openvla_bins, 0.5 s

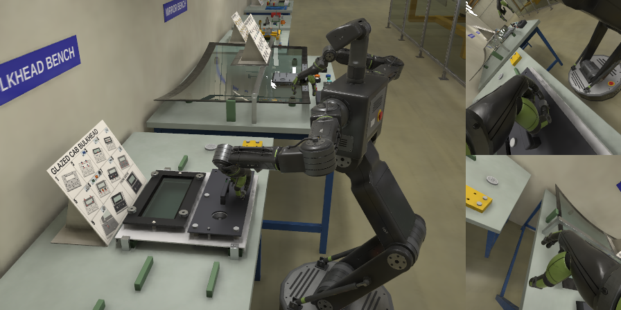R 352 -309 2131, 1 90 43, -93 -15 33, 81, tips 15 -1 125, 24 94 126, 7 95 125, -10 40 66, -21 40 59. L 36 135 1482, 3 89 46, -39 43 -81, 6, tips 18 -32 106, 18 -61 108, 6 -45 62, -10 -43 56, -22 -42 51. Base. Camera 846, -1 -90 -43

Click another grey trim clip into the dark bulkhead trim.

128 128 128 128 128 128 214 128 128 128 128 128 128 128 128 128 128 128 128 128 128 128 129 136 132 128 128 128 0 128 128 128 128 128 128 128 128 128 128 128 128 128 128 128 128 128 128
